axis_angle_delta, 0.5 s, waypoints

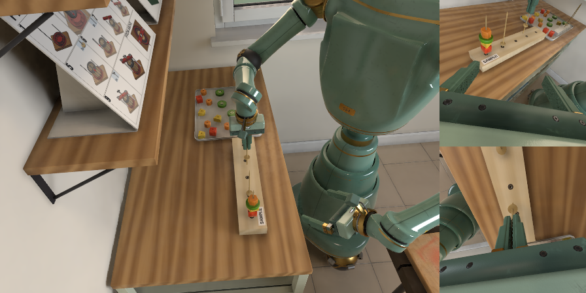R 466 -158 928, -1 0 -100, 79 -62 -1, 3. L 487 162 938, 5 -89 -45, -100 -5 0, 110. Camera 986 400 1719, -41 -56 -72, -77 64 -6

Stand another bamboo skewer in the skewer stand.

right position: 2.4 2.8 -1.8; rotation: 0.22 -0.96 -0.16 0.6; gripper: 0.0
left position: 0.0 0.0 0.0
